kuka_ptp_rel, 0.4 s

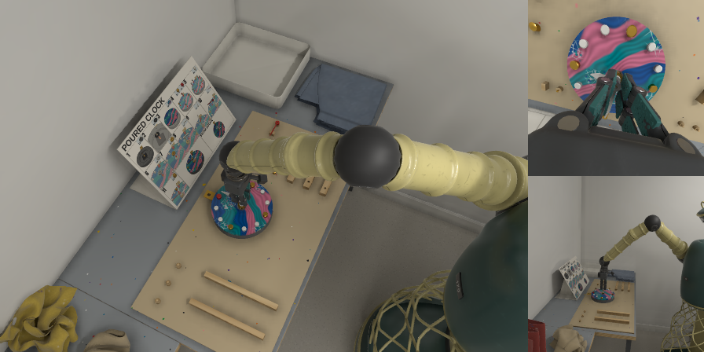R joints 127 -17 -24 98 45 -43 159, 776 -276 105, -1 -1 -100, 29 96 -1, 11. Torso joints 669. Base. Camera 616 369 1336, 7 -51 -86, -99 -11 -1

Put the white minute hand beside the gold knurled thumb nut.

PTP_REL {A1 -0.55, A2 0.16, A3 0.14, A4 -0.16, A5 0.18, A6 0.47, A7 -0.10}
GRIP(0.1)
